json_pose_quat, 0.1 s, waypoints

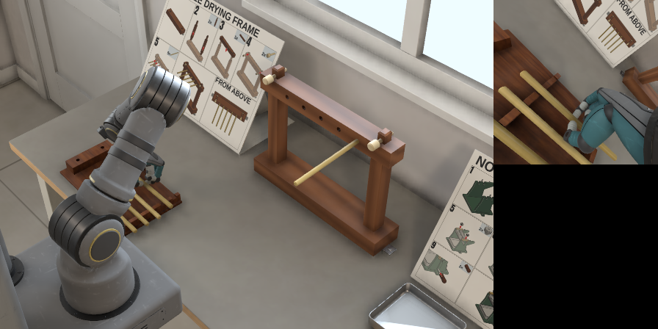R 346 263 28, -34 1 -94, 94 -7 -34, 1, tips 14 27 90, 16 46 92, 5 37 55. Base. Camera -356 -891 1280, 49 56 -67, 74 -67 -2
{"arm": {"position": [0.346, 0.263, 0.028], "rotation": [0.122, -0.720, -0.672, 0.122], "gripper": 0.001, "thumb": [0.014, 0.027, 0.090], "index": [0.016, 0.046, 0.092], "middle": [0.005, 0.037, 0.055]}, "base": [0.000, 0.000, 0.000]}

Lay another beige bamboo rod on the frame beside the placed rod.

{"arm": {"position": [0.346, 0.263, 0.038], "rotation": [0.122, -0.724, -0.668, 0.124], "gripper": 0.000, "thumb": [0.015, 0.030, 0.089], "index": [0.016, 0.042, 0.090]}, "base": [0.000, -0.001, 0.000]}
